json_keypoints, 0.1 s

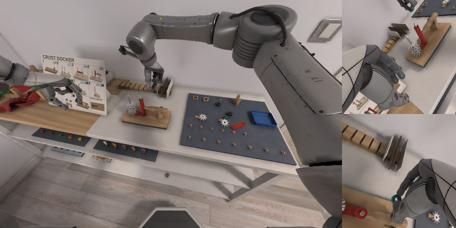R 645 96 185, -22 11 -97, 88 -41 -25, 4, tips 17 36 123, 19 65 123, 7 49 68, -11 47 60. L 511 407 203, 0 0 -100, -78 62 0, 30, tips 15 -28 135, 26 -74 136, 7 -74 135, -11 -44 71. Base. Head 0 46. Camera 136 3 529, 70 0 -72, 0 -100 0
{"right": {"points": [671.4, 82.2, 301.6, 634.5, 100.6, 188.3, 655.8, 90.8, 182.3], "thumb": [17.3, 36.3, 122.5], "index": [19.1, 64.6, 123.5], "middle": [7.0, 48.9, 67.9], "ring": [-10.8, 47.1, 60.3]}, "left": {"points": [510.6, 407.3, 323.4, 491.3, 422.6, 203.3, 530.3, 391.5, 203.4], "thumb": [14.7, -27.6, 134.7], "index": [25.5, -73.7, 135.9], "middle": [6.7, -73.5, 135.4], "ring": [-10.9, -43.7, 71.0]}, "base": [0.0, 0.0, 0.000], "head": [0.002, 0.797]}

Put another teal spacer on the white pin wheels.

{"right": {"points": [666.2, 130.4, 306.1, 630.0, 146.0, 192.3, 648.3, 139.2, 187.4], "thumb": [17.2, 43.0, 119.4], "index": [19.7, 58.6, 121.1], "middle": [7.1, 49.0, 68.0]}, "left": {"points": [510.7, 407.3, 323.4, 491.4, 422.4, 203.3, 530.3, 391.4, 203.4], "thumb": [14.9, -27.6, 134.7], "ring": [-10.9, -43.8, 71.0]}, "base": [0.1, 0.2, 0.000], "head": [0.003, 0.797]}
